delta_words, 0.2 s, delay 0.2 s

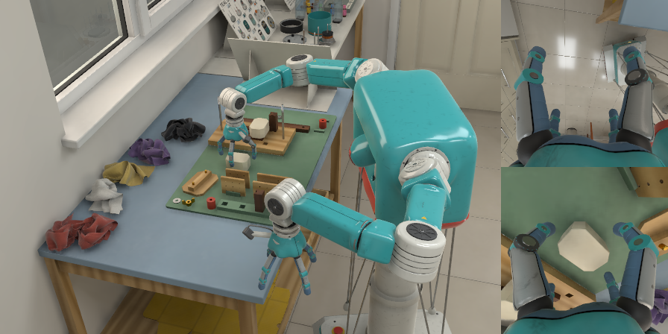R -113 1163 1769, 0 100 0, -96 0 29, 104, tips 0 -59 123, 58 0 123, 0 58 123, -85 0 114. L 29 1005 1024, 0 100 0, -54 0 84, 126, tips 0 73 123, 73 0 123, 0 -73 123, -73 0 123. Base. Camera 1224, -3 57 82, 100 6 0

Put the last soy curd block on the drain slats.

R down 9 open 1t500500500i500500500m500500500r497500499 L right 0 B500500500
